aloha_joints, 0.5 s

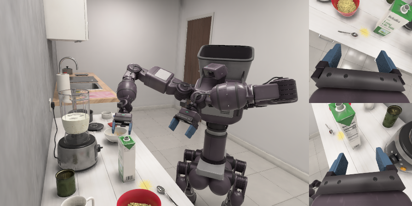R joints 81 114 -82 119 -149 2 63, 644 -448 971, 79 32 -53, 40 -91 6, 76. L joints 128 39 -90 104 63 -60 -104, 676 -122 1043, 58 -33 -75, -50 -87 -1, 94. Torso joints 139. Camera 1530 79 1398, -90 -35 -26, -37 93 4
[2.243, 0.679, -1.572, 1.820, 1.097, -1.049, -1.810, 1.00, 1.408, 1.987, -1.430, 2.073, -2.602, 0.040, 1.096, 0.81, 0.139]

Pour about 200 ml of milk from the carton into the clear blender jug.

[2.242, 0.679, -1.572, 1.820, 1.097, -1.049, -1.811, 1.00, 1.195, 1.943, -1.229, 1.996, -2.762, -0.091, 1.230, 0.95, 0.139]
